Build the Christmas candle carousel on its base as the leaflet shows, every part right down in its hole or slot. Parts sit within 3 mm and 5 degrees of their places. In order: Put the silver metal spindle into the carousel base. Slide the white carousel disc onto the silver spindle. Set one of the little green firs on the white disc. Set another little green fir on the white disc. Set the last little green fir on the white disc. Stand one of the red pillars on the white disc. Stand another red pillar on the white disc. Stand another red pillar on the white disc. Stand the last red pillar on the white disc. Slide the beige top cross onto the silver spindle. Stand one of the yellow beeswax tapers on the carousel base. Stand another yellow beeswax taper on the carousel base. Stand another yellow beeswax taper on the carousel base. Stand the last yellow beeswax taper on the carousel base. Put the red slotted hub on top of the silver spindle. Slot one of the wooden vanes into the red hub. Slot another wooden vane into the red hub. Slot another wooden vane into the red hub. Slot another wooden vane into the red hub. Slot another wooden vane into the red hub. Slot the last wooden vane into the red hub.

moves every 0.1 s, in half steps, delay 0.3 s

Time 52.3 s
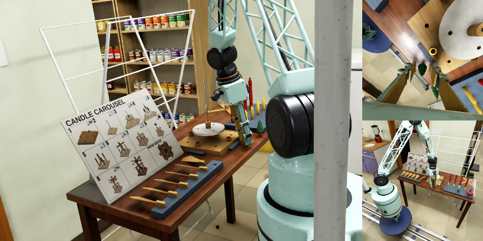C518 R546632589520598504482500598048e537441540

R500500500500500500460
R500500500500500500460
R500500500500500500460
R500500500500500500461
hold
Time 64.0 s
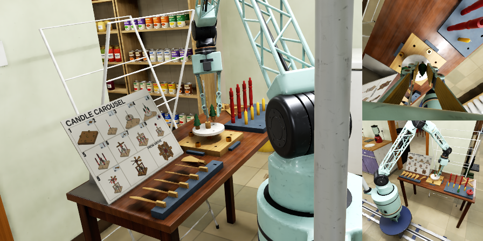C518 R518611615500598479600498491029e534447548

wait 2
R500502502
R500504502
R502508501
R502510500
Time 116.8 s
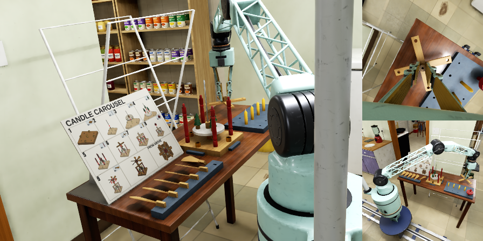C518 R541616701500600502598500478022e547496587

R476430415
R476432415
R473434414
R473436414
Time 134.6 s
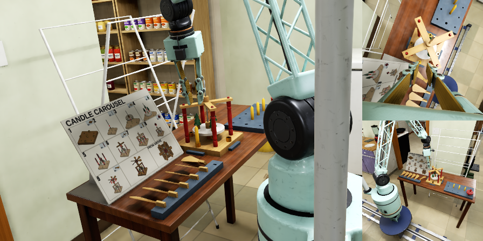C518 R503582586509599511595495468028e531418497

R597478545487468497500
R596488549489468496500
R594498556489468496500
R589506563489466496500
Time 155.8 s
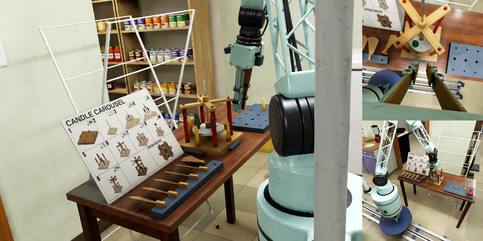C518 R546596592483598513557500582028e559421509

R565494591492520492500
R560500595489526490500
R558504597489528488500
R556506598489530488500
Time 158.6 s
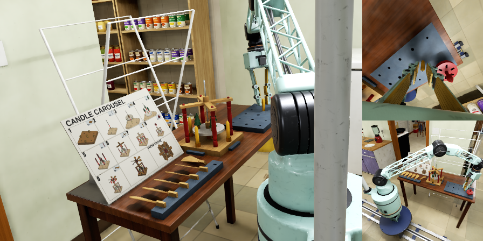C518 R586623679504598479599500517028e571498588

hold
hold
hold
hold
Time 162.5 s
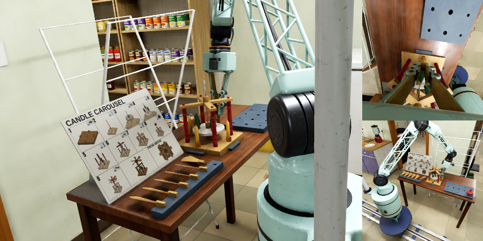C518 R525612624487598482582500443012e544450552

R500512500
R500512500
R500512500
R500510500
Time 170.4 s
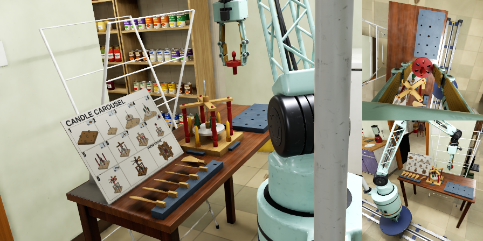C518 R543560632502600501582500442070e549427521

R420472431
R422484432
R433502442496500501500
R446518455
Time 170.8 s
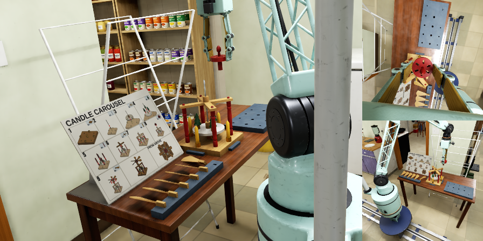C518 R526552617502600501582499442070e543421508

R467528473
R485530487
R495520497
hold
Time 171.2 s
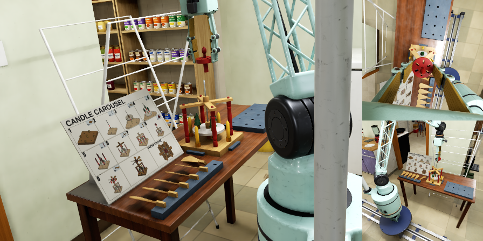C518 R513552607503600501582499443070e539419502

hold
hold
hold
R500502500
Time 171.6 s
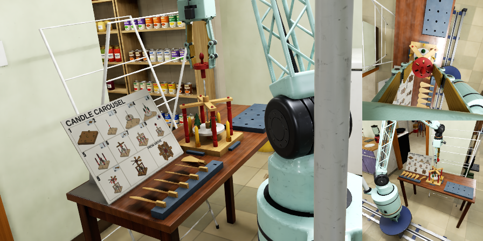C518 R511556605501600500582499442070e539419503

R500504500
R502508500
R502510500
R500510500
R498510500
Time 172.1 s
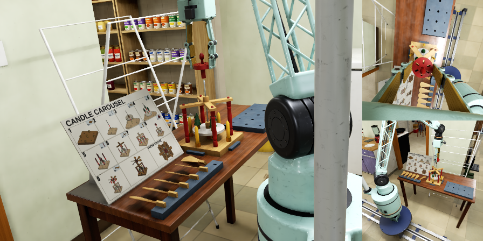C518 R511557605501600500582499443070e538419503

R500510500
R500510500
R500510500
R500512500
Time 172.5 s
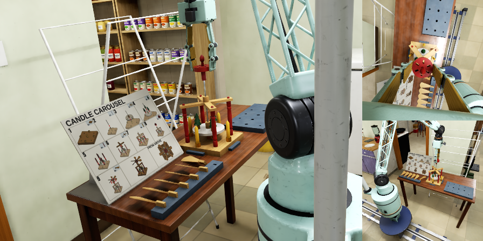C518 R511559605501600500582499443070e538420505

R500512500
R500510500
R500510500
R500512500
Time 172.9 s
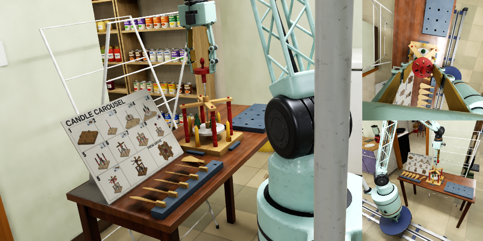C518 R511561605501600500582499443070e538420505

R500512500
R500512500
R500510500
R500512500
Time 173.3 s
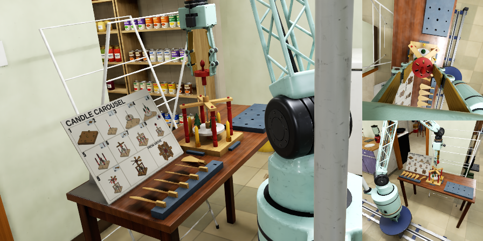C518 R511564605501600500582499443070e538421507

R500510500
R500512500
R500510500
hold
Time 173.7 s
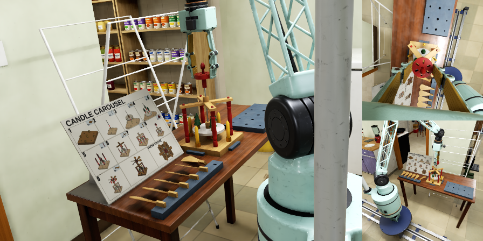C518 R511566605501600500582499443070e537421508

hold
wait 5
R500500500500500500519
hold
hold
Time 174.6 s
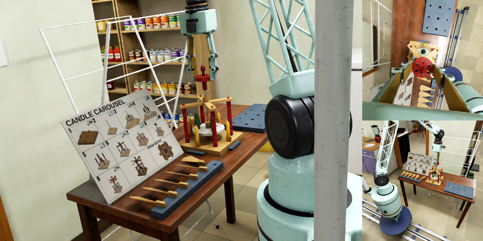C518 R511568605501600500582499443070e537422508

hold
hold
hold
R500484500
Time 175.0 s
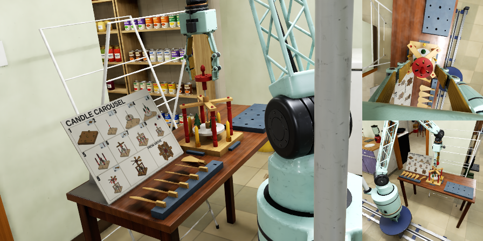C518 R511568605501600500582499443090e537422508

R497466497500498500500
R488456484498492500500
R477458471494484499503
R466468453491480498503
R458482436489476496488
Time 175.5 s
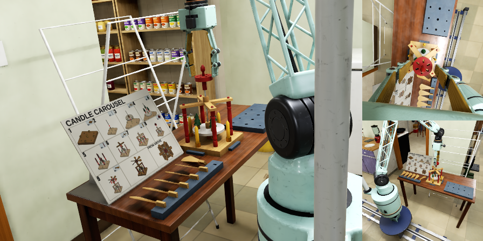C518 R511563604501600500583499444090e538421507

R453504425487470497500
R455524422485466497476
R460542427485466497500
R466558436485466497490
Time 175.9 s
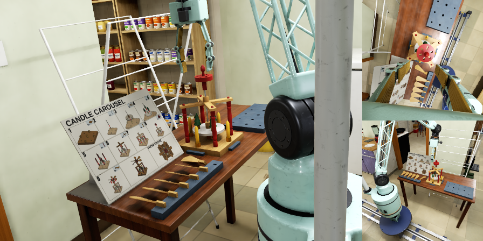C518 R502558591504600494592494461081e534418499

R475570448484464500500
R482578461484466500490
R489584470484466500500
R492584473485466499490
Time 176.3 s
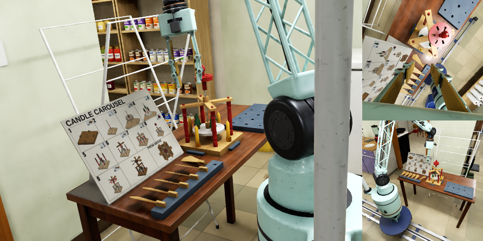C518 R495570577509599486599489488059e528420501

R494584477487466499500
R494586477487466497495
R496588476487464497500
R494590475489464498500
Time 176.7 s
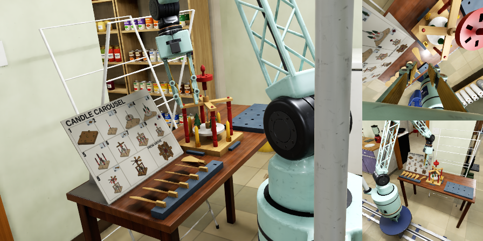C518 R492588571515597479598488515041e519427512

R495594470489466498500
R497594472489468498500
R502588473490470500500
R506576474494476499500
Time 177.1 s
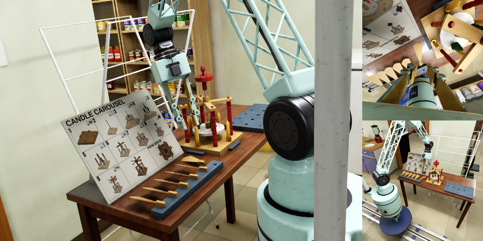C518 R492608566524594475590488542036e508437523

R506558482496484501500
R505538488498490500500
R507518494
hold
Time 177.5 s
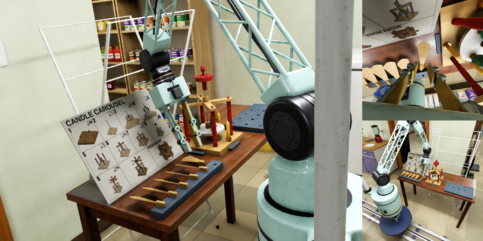C518 R492625560530591473581490558036e499446532

hold
hold
hold
R503512497
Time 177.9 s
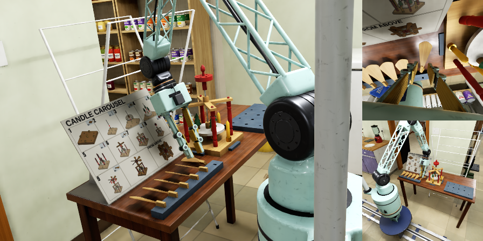C518 R493627560531591474580491560036e498447533

R506524492
R508530492
R508524492
R505514495
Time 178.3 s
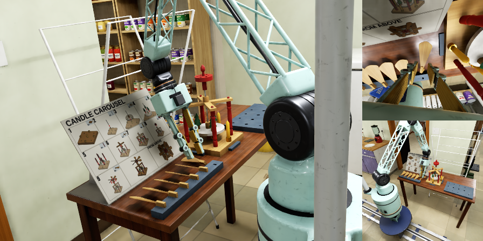C518 R493629559530592474580491559036e498447533

hold
hold
hold
R500500500500500500464
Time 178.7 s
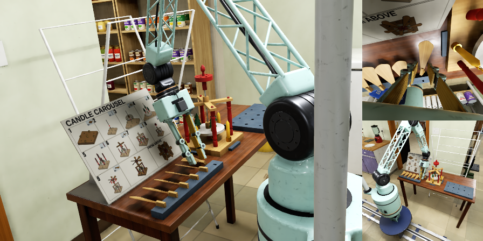C518 R495633558530591474580491559036e497450536

hold
hold
hold
hold
hold
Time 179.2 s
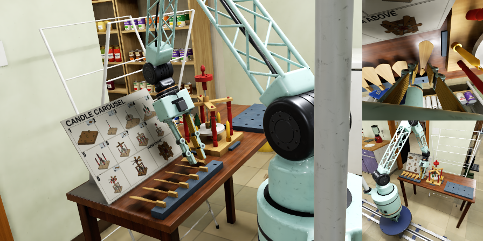C518 R495633558530592474580491559024e497450536

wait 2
R499484502500500502500
R496466507
R488444517499502506500
R480430529496504509500
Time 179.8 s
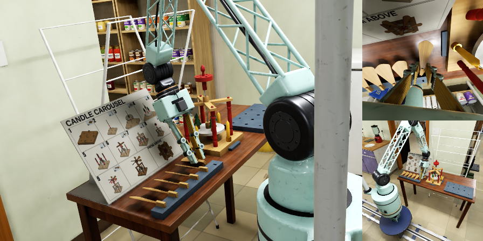C518 R495633558530592474580491559023e497450536

R476416539495506512500
R472414546493508514500
R473412552494508516500
R472412556494508518500
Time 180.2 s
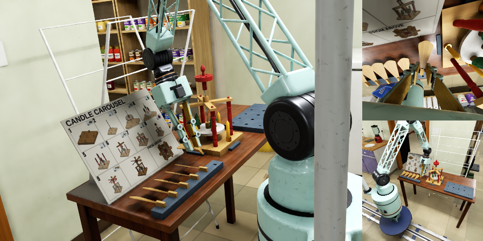C518 R492620563525593473581495558023e502443530

R474416562494508518500
R475420566494508518500
R478424571492508518500
R483426576493510520500
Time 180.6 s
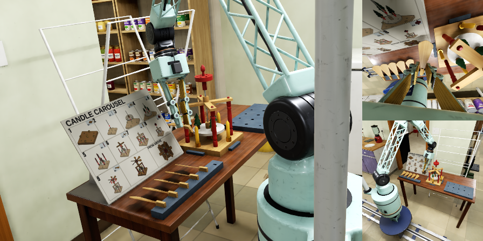C518 R486600574512594469584506554023e512437526

R488430579494510520500
R495430581494508520500
R505432583494508520500
R516432583494508520500
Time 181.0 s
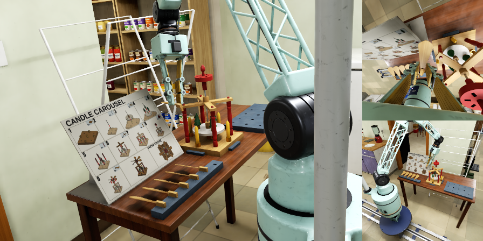C518 R481583589498594465585520548023e519436529

R527434578496508519500
R536436574496508517500
R551438566495508515500
R561444557497506513500
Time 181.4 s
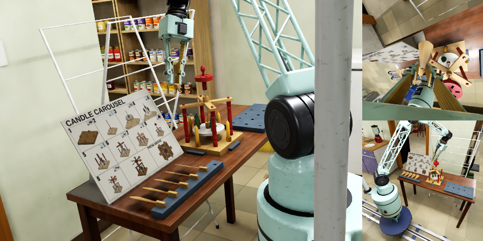C518 R483568607484591462584533543023e526439536

R565456538
R562472520
R558492501498500500500
R553506489
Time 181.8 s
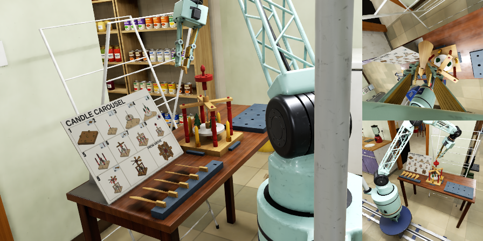C518 R496554621473588462582542538023e538442542

R534518488
R517522492
R504516499
hold
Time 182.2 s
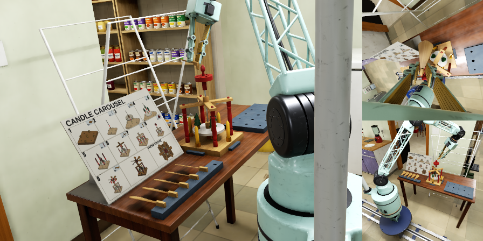C518 R506554620471588461582543537023e543441542

hold
hold
hold
R502502500
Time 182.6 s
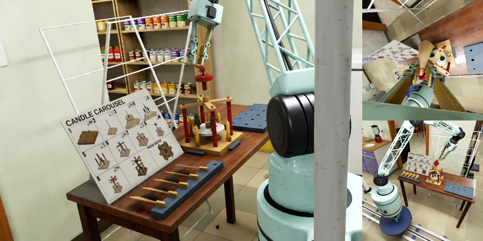C518 R507556619472588461582543538023e544442542

R501504498502502500500
R501508498
R501510498
R500512500
R500510500
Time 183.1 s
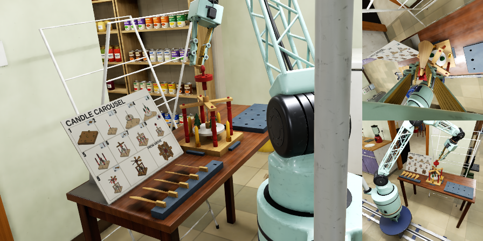C518 R507557619472588462583542537023e544441542

R500510500
R500512500
R500512500
R500512500
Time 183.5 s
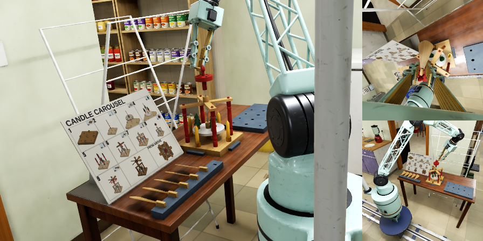C518 R507559619472588462583542537023e544441542

R500510500
R500510500
R500506500
hold
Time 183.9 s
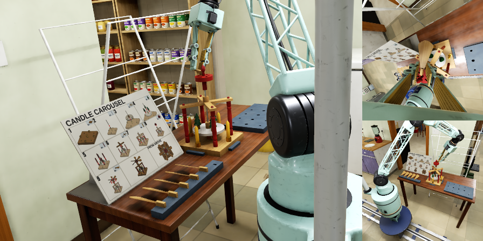C518 R507562619472588462583542537023e544442543

hold
R500500500500500500515
R500500500500500500513
hold
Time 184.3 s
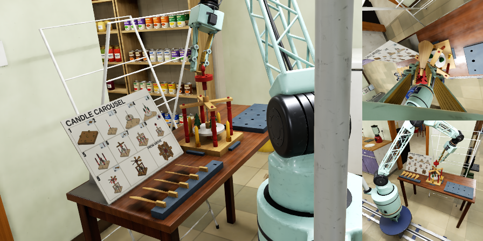C518 R507563619472588462583542537023e543442543

hold
hold
hold
R506486507
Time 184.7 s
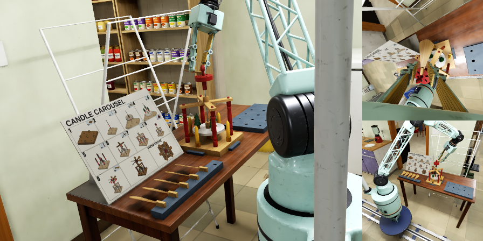C518 R507563619472588462583542537037e543442543

R507470511
R499458504500498502500
R481456490500496502500
R464456470502492501500
R449462450503490503500
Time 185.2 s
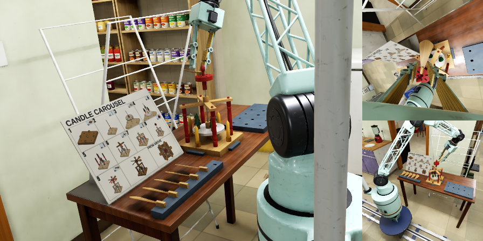C518 R508559620472588462583542537037e544442542

R442478432503488503500
R442496419501486506505
R448516410501484506500
R459532407503484505503
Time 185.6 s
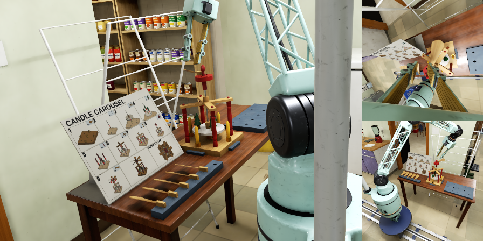C518 R501551614473589462580543542037e541437536

R472550408504484507500
R485562413504482507500
R495572421504482507500
R500578424503484505500
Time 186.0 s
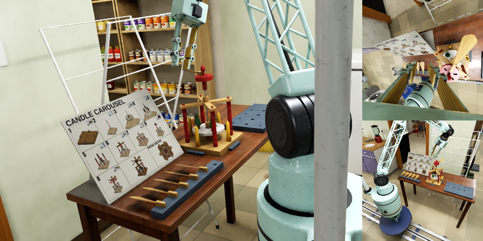C518 R489555593474589462572544554040e536428521

R509582428503484505500
R510584432503484505503
R514588437503486503500
R514590439505488503500
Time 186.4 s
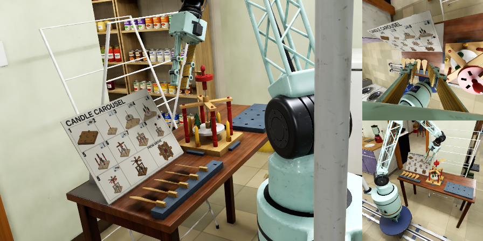C518 R488571576475589461562546563040e535426517

R515590441504490501500
R515588441502494500500
R514592445
R514594445
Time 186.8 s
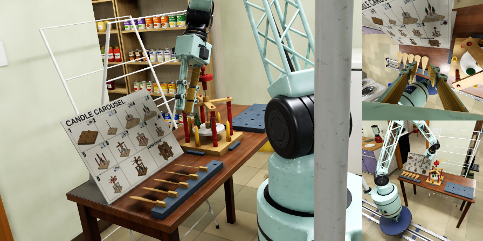C518 R491589563475588460554547570043e534428519

R512592446
R509588451
R502576458
R496564468
